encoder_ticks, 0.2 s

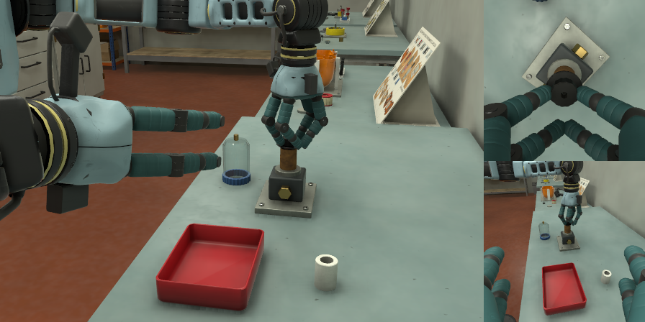R joints 57 35 -28 62 121 -92 18, 573 -168 264, -2 97 -24, 100 2 -1, 112, tips 19 -66 131, 19 66 131, -19 66 131, -19 -66 131. L joints 83 37 -79 65 -98 94 77, 591 265 124, 0 0 -100, 65 76 0, 20, tips 18 18 130, 19 -18 131, -19 -5 126, -19 6 126. Torso joints 721. Base. Camera 834 -560 410, -36 86 -35, 92 38 0
2695,2447,1728,2750,3425,1004,2255,112,19,-66,131,19,66,131,-19,66,131,-19,-66,131,2996,2468,1154,2786,934,3123,2921,20,18,18,130,19,-18,131,-19,-5,126,-19,6,126,721,0,0,2048

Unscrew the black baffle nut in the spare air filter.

2695,2447,1728,2749,3425,1004,2255,112,19,-66,131,19,66,131,-19,66,131,-19,-66,131,2992,2467,1169,2766,920,3125,3297,5,18,5,125,19,2,122,-19,2,123,-19,-1,123,721,0,0,2048
